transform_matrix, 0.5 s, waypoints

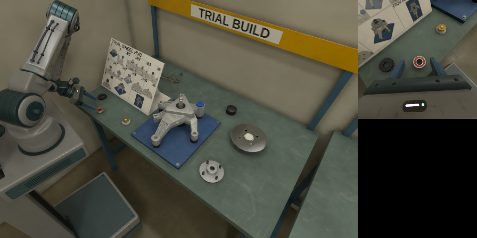R 348 223 64, 60 -38 -71, -54 -84 0, 68. Base. Camera 94 -734 882, 46 50 -73, 74 -67 1
matrix: 0.595 -0.537 0.598 0.348 -0.379 -0.844 -0.380 0.223 0.709 -0.001 -0.706 0.064; gripper: 0.068
base: 0.000 0.000 0.000

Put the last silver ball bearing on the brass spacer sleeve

matrix: 0.595 -0.535 0.600 0.346 -0.379 -0.845 -0.378 0.221 0.709 -0.002 -0.705 0.048
